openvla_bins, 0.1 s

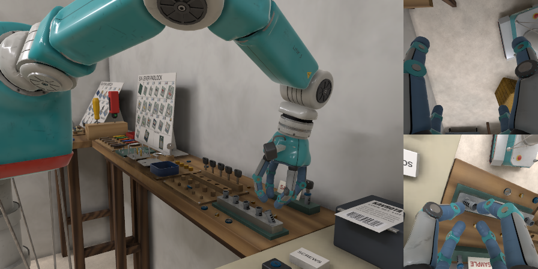R 139 119 628, -20 95 25, -15 -28 95, 26, tips 0 -20 123, 20 0 123, 0 20 123, -20 0 123. L -712 -165 1263, 0 98 18, 96 5 -26, 126, tips 0 73 123, 73 0 123, 0 -73 123, -73 0 123. Base. Camera 294, 0 -98 -18

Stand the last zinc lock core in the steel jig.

126 130 130 123 136 118 53 128 128 128 128 128 128 128 128 128 128 128 128 128 128 128 128 128 128 255 128 128 128 128 128 128 128 128 128 128 128 128 128 128 128
